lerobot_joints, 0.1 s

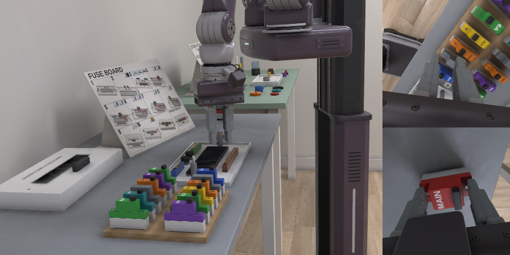R joints 64 50 34 102 0 -6 -58, 188 -450 61, 0 0 -100, -11 -99 0, 62. L joints 56 37 31 90 1 22 -138, 282 509 169, 0 0 -100, 99 14 0, 23. Torso joints 850. Base. Camera 378 1518 427, -3 -97 -22, -100 5 -6
{"right_j1.pos": 64.1, "right_j2.pos": 49.9, "right_j3.pos": 34.2, "right_j4.pos": 101.7, "right_j5.pos": 0.1, "right_j6.pos": -6.0, "right_j7.pos": -57.8, "right_grip.pos": 66, "left_j1.pos": 55.5, "left_j2.pos": 36.6, "left_j3.pos": 30.7, "left_j4.pos": 90.4, "left_j5.pos": 0.9, "left_j6.pos": 22.3, "left_j7.pos": -138.3, "left_grip.pos": 25, "t1.pos": 850.1, "forward.pos": 0.0, "left.pos": 0.0, "turn_left.pos": 0.0}

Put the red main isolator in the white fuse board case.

{"right_j1.pos": 63.9, "right_j2.pos": 50.4, "right_j3.pos": 34.3, "right_j4.pos": 101.3, "right_j5.pos": 0.1, "right_j6.pos": -6.2, "right_j7.pos": -57.7, "right_grip.pos": 66, "left_j1.pos": 55.5, "left_j2.pos": 36.6, "left_j3.pos": 30.7, "left_j4.pos": 90.3, "left_j5.pos": 0.8, "left_j6.pos": 22.3, "left_j7.pos": -138.2, "left_grip.pos": 25, "t1.pos": 850.1, "forward.pos": 0.1, "left.pos": -0.1, "turn_left.pos": 0.0}
